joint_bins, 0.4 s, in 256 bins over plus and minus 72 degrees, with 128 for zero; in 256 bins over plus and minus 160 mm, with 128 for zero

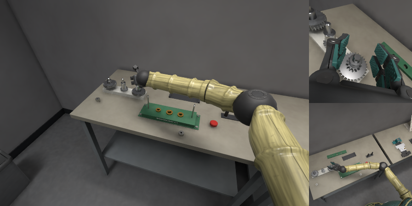R joints 90 -9 80 69 43 40 65, 861 484 136, 64 56 -53, 66 -75 0, 58. Torso joints 642. Base. Head 24 40. Camera 128 35 650, 70 32 -64, 41 -91 0

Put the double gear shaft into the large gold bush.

123 127 128 125 124 126 128 132 129 128 128 128 128 128
